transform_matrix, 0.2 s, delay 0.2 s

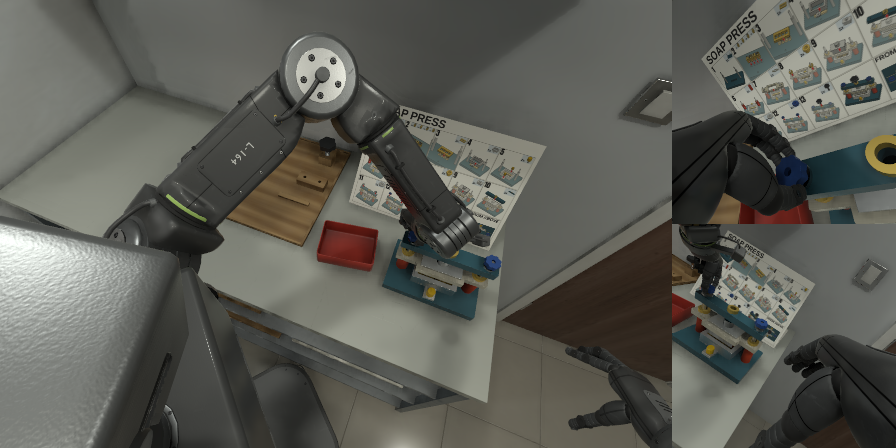R 543 -189 250, -10 26 -96, 72 68 12, 81, tips 13 -10 103, 18 89 104, 3 90 105, -11 90 102, -24 88 86. L 534 165 173, 0 1 -100, -44 -90 -1, 26, tips 13 -20 104, 20 -58 105, 5 -59 105, -8 -34 52, -18 -33 47. Base. Camera 187 -57 753, 29 47 -83, 88 -47 4
right matrix: -0.688 0.720 -0.096 0.543 0.679 0.685 0.265 -0.189 0.256 0.117 -0.960 0.250; gripper: 0.081; thumb: 0.013 -0.010 0.103; index: 0.018 0.089 0.104; middle: 0.003 0.090 0.105; ring: -0.011 0.090 0.102; little: -0.024 0.088 0.086
left matrix: 0.896 -0.444 0.002 0.534 -0.444 -0.896 0.011 0.165 -0.003 -0.010 -1.000 0.173; gripper: 0.026; thumb: 0.013 -0.020 0.104; index: 0.020 -0.058 0.105; middle: 0.005 -0.059 0.105; ring: -0.008 -0.034 0.052; little: -0.018 -0.033 0.047
base: 0.000 0.000 0.000

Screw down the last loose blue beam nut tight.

right matrix: -0.688 0.720 -0.096 0.542 0.679 0.685 0.264 -0.189 0.256 0.116 -0.960 0.250
left matrix: 0.252 -0.968 0.001 0.533 -0.968 -0.252 0.000 0.164 0.000 -0.001 -1.000 0.174; gripper: 0.010; thumb: 0.014 -0.036 0.100; index: 0.019 -0.050 0.103; middle: 0.005 -0.051 0.102; ring: -0.008 -0.034 0.050; little: -0.018 -0.034 0.045
